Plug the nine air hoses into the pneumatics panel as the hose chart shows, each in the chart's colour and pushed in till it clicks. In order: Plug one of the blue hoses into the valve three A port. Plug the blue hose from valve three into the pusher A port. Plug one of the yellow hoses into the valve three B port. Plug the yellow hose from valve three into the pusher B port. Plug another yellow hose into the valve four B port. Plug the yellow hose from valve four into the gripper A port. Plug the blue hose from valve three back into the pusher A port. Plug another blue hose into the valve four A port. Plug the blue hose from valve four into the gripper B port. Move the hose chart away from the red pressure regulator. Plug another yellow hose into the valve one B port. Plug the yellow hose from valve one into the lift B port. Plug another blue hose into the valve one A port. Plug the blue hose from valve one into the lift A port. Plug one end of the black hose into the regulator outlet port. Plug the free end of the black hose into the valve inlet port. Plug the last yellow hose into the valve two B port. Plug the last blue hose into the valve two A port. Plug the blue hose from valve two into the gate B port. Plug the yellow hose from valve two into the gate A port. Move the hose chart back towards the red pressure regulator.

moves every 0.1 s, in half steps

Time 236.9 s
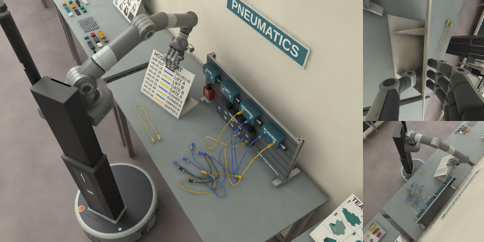C549 R480815631464586465438450440011t500483676i530517678m500517678r470516679e449717583

Rt500506500i500494500m500495500r500494500
Rt500506500i500495500m500495500r500499500
Rt500505500i500499500m500499500
Rt500504499i500497499m500498499r500496499
Rt500515492i500491496m500491496r500489496
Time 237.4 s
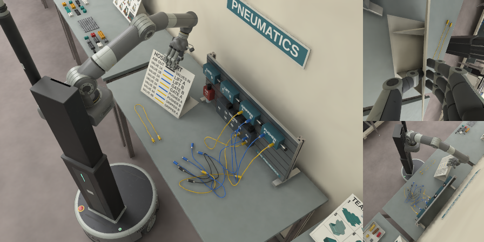C549 R480814631464586465438450440001t500489676i530513679m500514678r470514679e449717583

Rt500525485i500484493m500484493r500482493
Rt500530480i500481491m500482492r500481491
Rt500529481i500483492
Rt500530481i500482492r500482492
Rt500529482
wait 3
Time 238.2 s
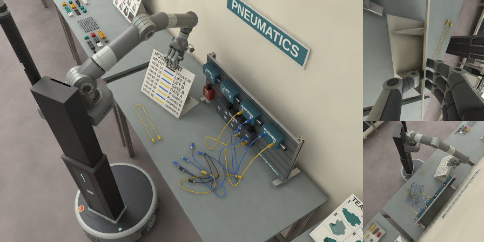C549 R480815631464586464438449440000t500491674i530511677m500511677r470511678e449717583

R502498500
hold
hold
R500482500
